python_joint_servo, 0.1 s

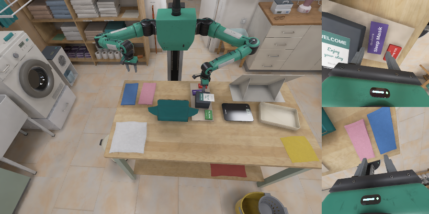R joints 84 65 -68 119 96 -106 62, 483 -332 1142, 0 0 -100, -14 -99 0, 50. L joints 87 54 -101 119 82 -79 -19, 490 237 966, 0 0 -100, -100 -8 0, 63. Torso joints 704. Base. Camera 1433 0 1988, -58 -8 -81, -7 100 -5
right.servo_j([1.460, 1.143, -1.185, 2.076, 1.667, -1.843, 1.080])
right.gripper.move(0.050)
left.servo_j([1.523, 0.939, -1.764, 2.076, 1.433, -1.380, -0.334])
left.gripper.move(0.063)
torso.move(0.704)
base.move(0.000, 0.000, 0.000)

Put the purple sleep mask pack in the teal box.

left.servo_j([1.474, 0.929, -1.782, 2.058, 1.379, -1.341, -0.330])
